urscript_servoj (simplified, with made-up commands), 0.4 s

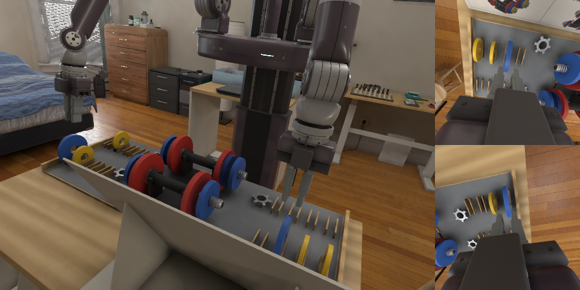R joints 25 55 30 62 9 24 -33, 518 -386 159, 15 0 -99, 0 -100 0, 18. L joints 13 55 26 69 3 24 -15, 525 287 160, 8 0 -100, 0 -100 0, 18. Torso joints 880. Base. Camera 979 330 455, -81 -39 -43, -47 88 9
right: servoj([0.4371, 0.9639, 0.5247, 1.0908, 0.1584, 0.4251, -0.5775])
right: rq_move(207)
left: servoj([0.2186, 0.9620, 0.4583, 1.2110, 0.0440, 0.4269, -0.2604])
left: rq_move(207)
set_torso([0.880])
set_base([0.000, 0.000, 0.0000])

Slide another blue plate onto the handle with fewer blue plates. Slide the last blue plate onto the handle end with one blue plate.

right: servoj([0.4320, 1.1174, 0.4923, 0.9774, 0.1590, 0.4184, -0.5735])
right: rq_move(153)
left: servoj([0.2168, 1.1001, 0.4417, 1.1069, 0.0443, 0.4107, -0.2591])
left: rq_move(161)
set_base([0.000, 0.000, -0.0001])
